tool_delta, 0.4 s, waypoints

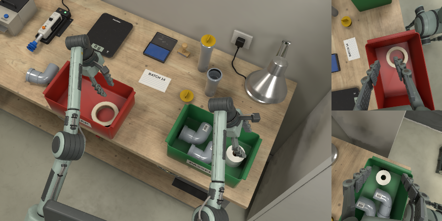R 309 1184 471, 48 86 -15, -29 0 -96, 88. L -199 1203 699, 27 95 -14, -45 0 -89, 42. Camera 1376, 2 89 45, 100 -2 0

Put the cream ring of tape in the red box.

R500500500 L506500483500501500500
